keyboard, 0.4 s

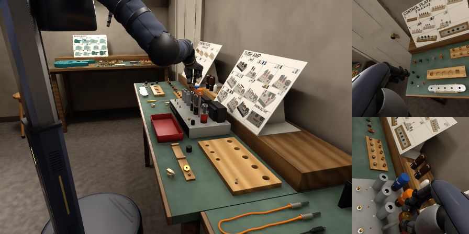R 76 269 1084, 4 99 9, 44 -10 89, 11, tips 14 33 124, 24 57 125, 6 60 126, -10 41 57, -21 41 52. L -354 -4 1445, 0 100 0, -72 0 -69, 96, tips 15 12 123, 21 -106 124, 4 -106 125, -13 -107 122, -28 -104 102. Base. Camera 450, 0 38 92, 100 0 0

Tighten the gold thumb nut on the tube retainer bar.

R> d1 s1 e46 x11 thumb 1 -1 1 ring 0 2 -1
